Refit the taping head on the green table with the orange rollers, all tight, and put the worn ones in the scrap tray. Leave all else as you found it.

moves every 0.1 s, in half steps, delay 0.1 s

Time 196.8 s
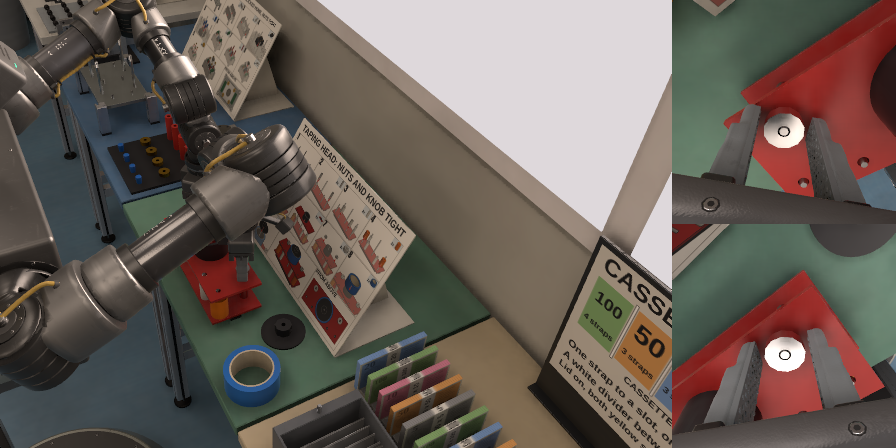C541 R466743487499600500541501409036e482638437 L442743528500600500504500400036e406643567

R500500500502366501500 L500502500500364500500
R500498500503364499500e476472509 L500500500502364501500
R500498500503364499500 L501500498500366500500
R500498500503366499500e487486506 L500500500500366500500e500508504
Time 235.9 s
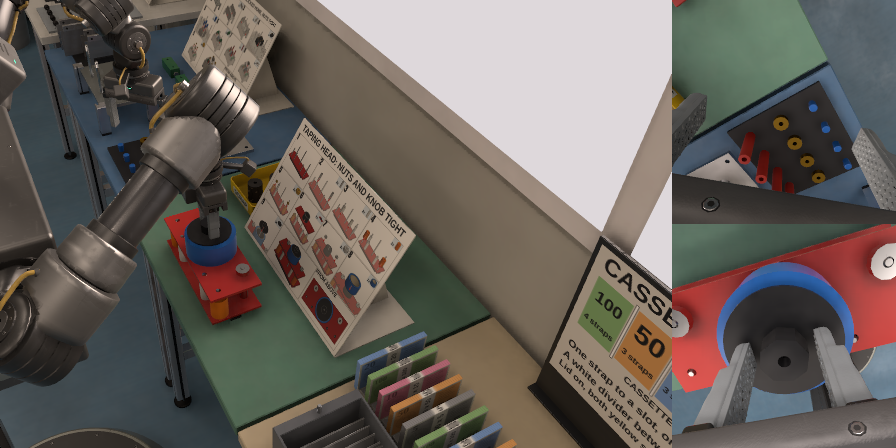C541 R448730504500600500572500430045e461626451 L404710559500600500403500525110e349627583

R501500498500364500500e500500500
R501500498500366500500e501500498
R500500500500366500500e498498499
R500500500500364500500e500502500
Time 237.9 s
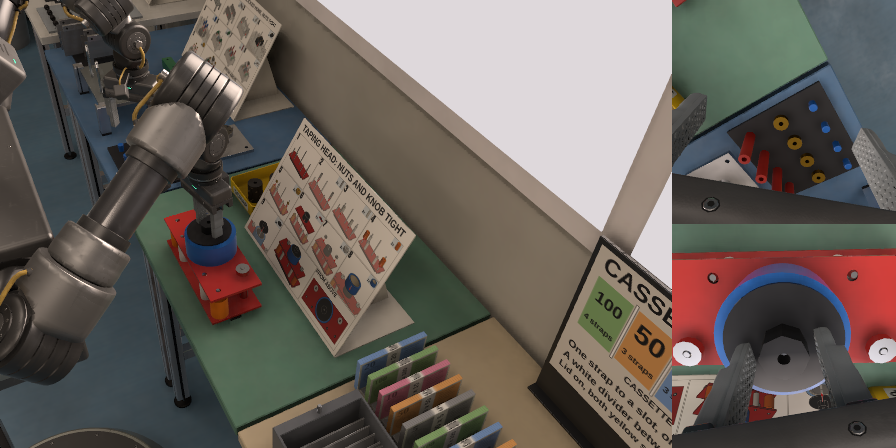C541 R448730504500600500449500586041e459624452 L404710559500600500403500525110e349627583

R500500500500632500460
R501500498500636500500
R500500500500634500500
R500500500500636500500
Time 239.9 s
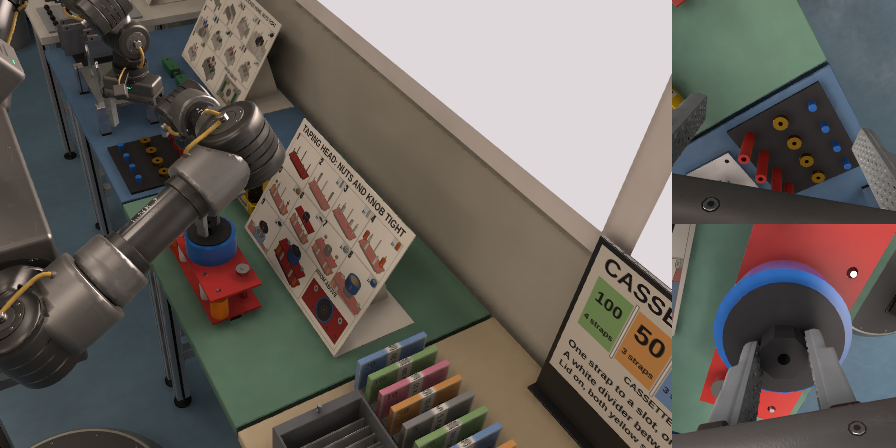C541 R447730504500600500439500421033e473641451 L404710559500600500403500525110e349627583

R503500499500636500500e499500502
R503500499500634500500
R503500499500634500500e500502500
R503500499500610500514e497498501
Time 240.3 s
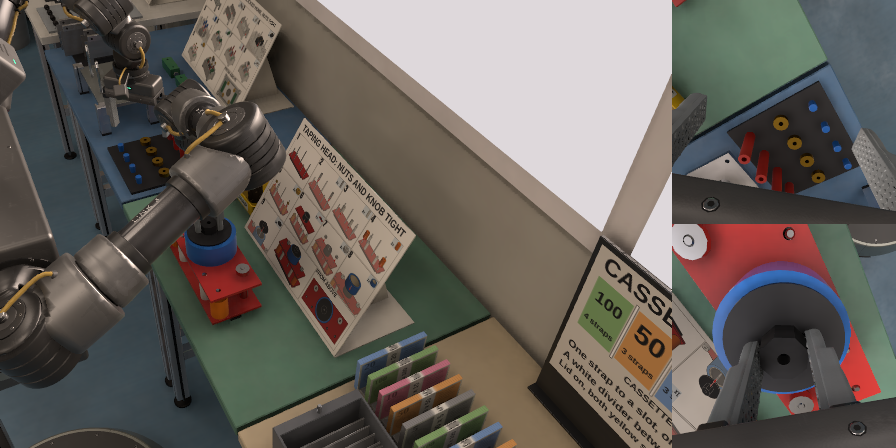C541 R448730504500600500400500498033e473642451 L404710559500600500403500525110e349627583

R503500499500564500512
R503500499500498500500
R500500500500430500500
R498500499500384500500e484472500
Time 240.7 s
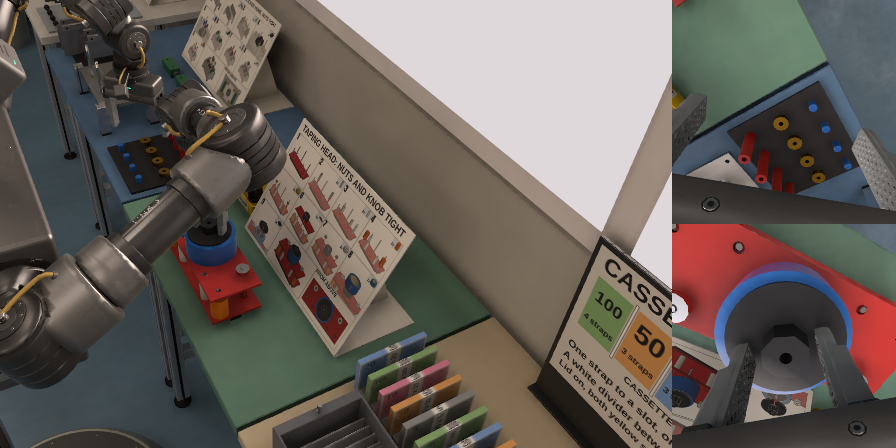C541 R448730504500600500404500528045e473641451 L404710559500600500403500525110e349627583

R498500499500368500500
R498500499500366500500
R498500499500366500500e482470499
R500498500500366500500
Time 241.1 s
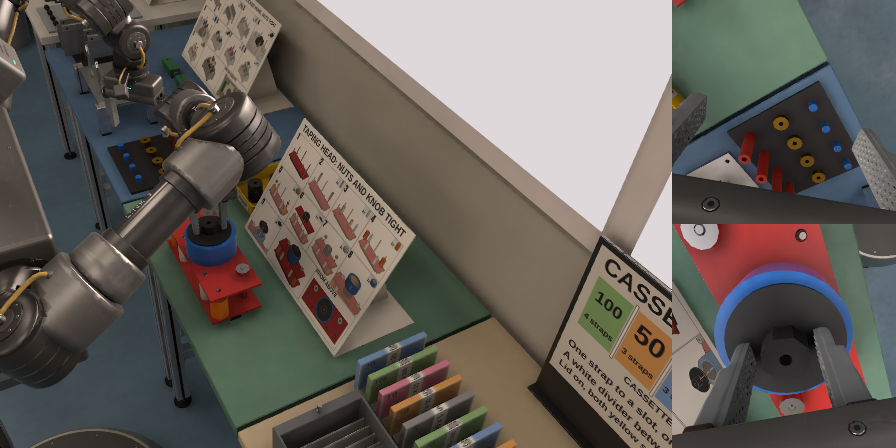C541 R448730504500600500423500437045e469635451 L404710559500600500403500525110e349627583

R500498500500364500500
R500500500500364500500e474470501
R499500497500366500500
R501500498500366500500
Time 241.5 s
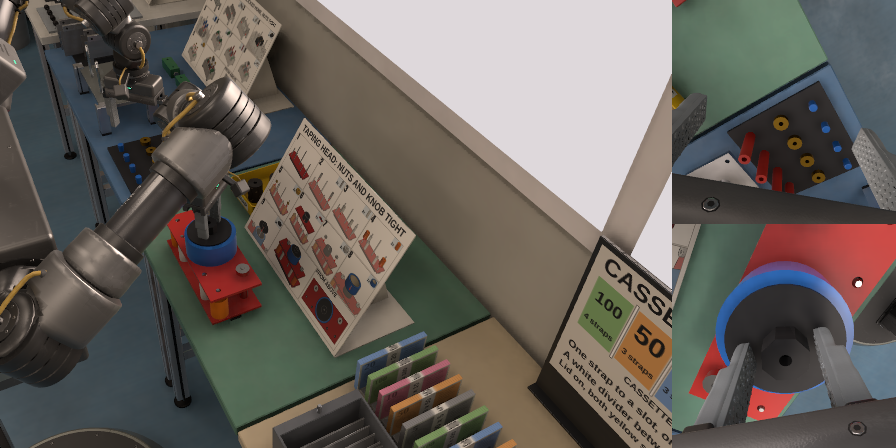C541 R448730504500600500491500400045e464629451 L404710559500600500403500525110e349627583

R500498500500366500500
R502500501500366500500e486486501
R500500500500364500500e497496501
R500500500500364500500
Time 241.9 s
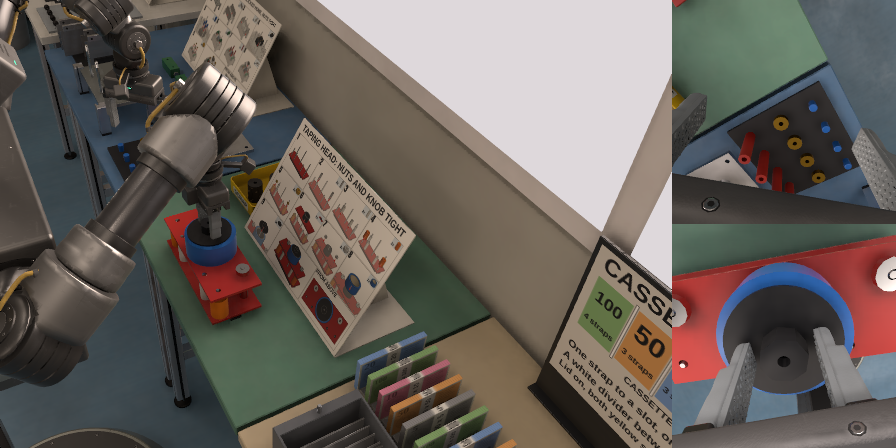C541 R448730504500600500572500430045e462626451 L404710559500600500403500525110e349627583

R501498498500366500500e503500499
R501500498500366500500
R498500499500364500500e505504499
R500500500500364500500e503502499
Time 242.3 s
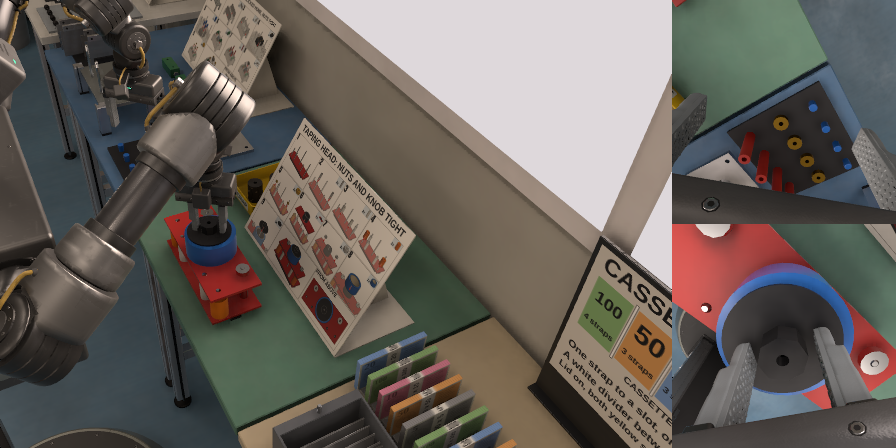C541 R448730503500600500597500524045e461626451 L404710559500600500403500525110e349627583

R500500500500366500500e503502499
R502500501500364500500e501500498
R500500500500364500500
R500498500500366500500e501500498
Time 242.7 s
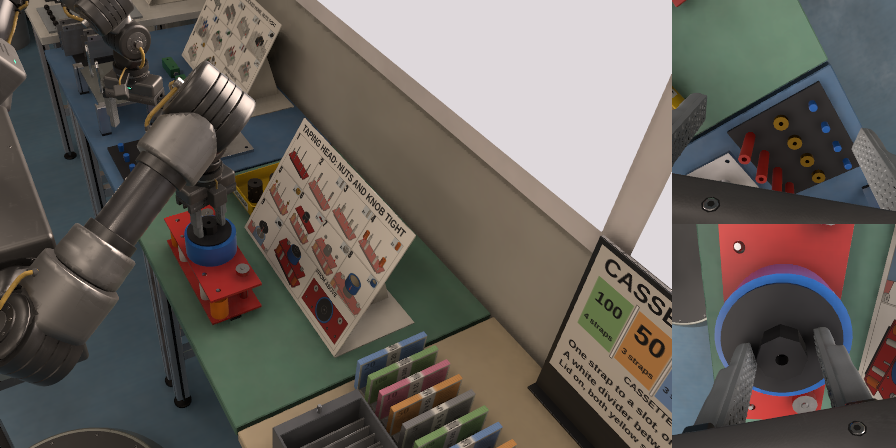C541 R448730504500600500552500586045e461626451 L404710559500600500403500525110e349627583

R501498498500366500500
R501500498499366502500
R501500498498364499500
R498500499500392500500
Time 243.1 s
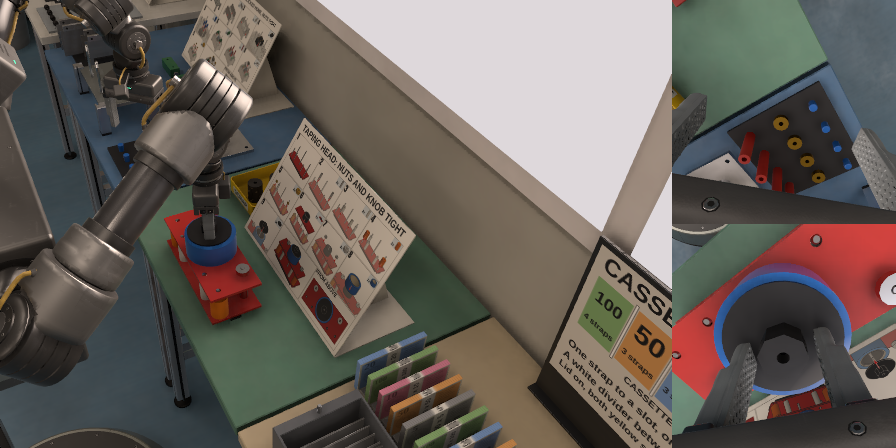C541 R448730504500600500455500589045e458623451 L404710559500600500403500525110e349627583

R498500499500440500500
R500500500
hold
hold
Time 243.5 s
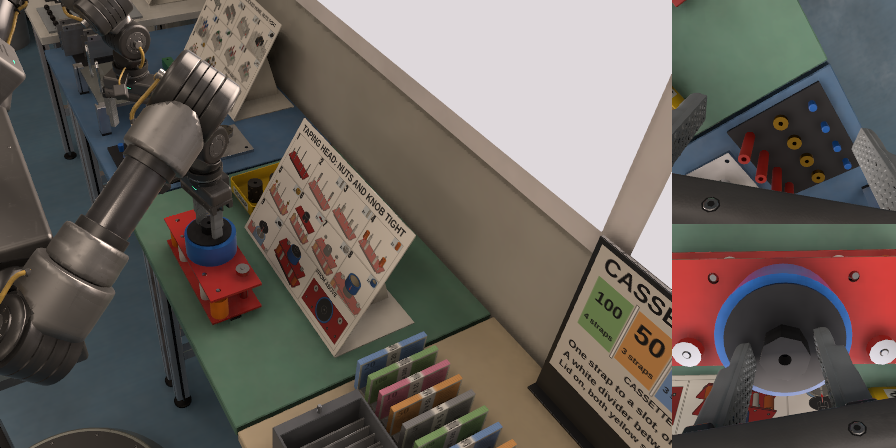C541 R448730504500600500433500574045e457622452 L404710559500600500403500525110e349627583

R500500500500550500460
R498500499500600500460
R500500500500630500460
R500500500500636500460
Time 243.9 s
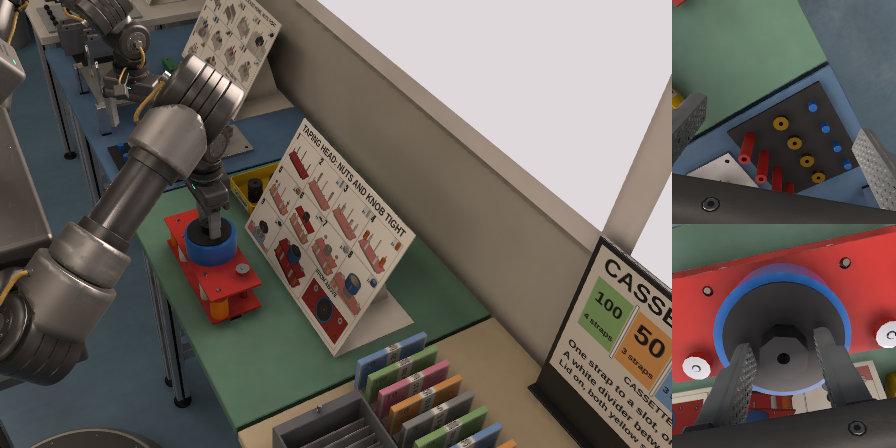C541 R448730504500600500468500595035e460625451 L404710559500600500403500525110e349627583

R500500500500636500490
R500500500500636500490
R502500501500634500490
R502500501500636500500e522524499
